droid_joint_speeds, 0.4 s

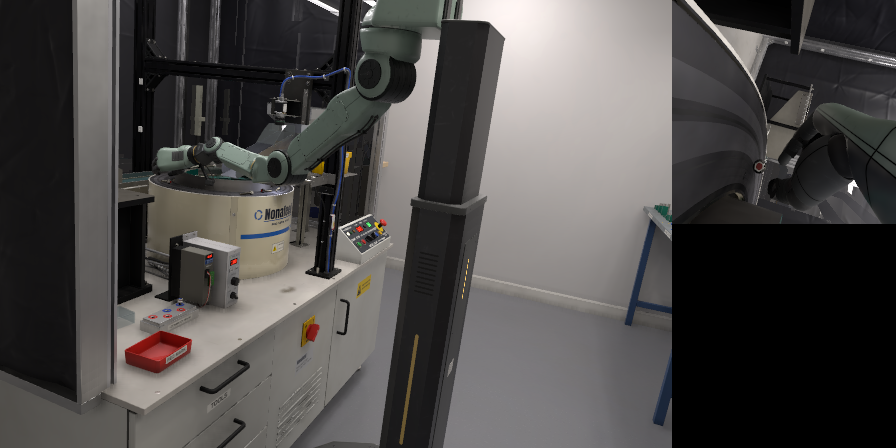R joints 16 44 53 39 -33 -112, 945 -192 338, 74 -51 -44, 59 81 6, 11, tips 20 35 149, 21 77 150, 8 53 90, -13 48 80. Torso joints 675. Base. Camera -388 1190 638, 41 -88 -23, -89 -44 10

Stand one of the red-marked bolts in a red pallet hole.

[-0.01, 0.00, 0.00, -0.01, 0.00, 0.01, 0.90, 0.000, 0.000, 0.000, 0.000, 0.000, 0.000, 0.000, 0.000, 0.000, 0.000, 0.000, 0.000, 0.000, 0.000, 0.000, 0.000]
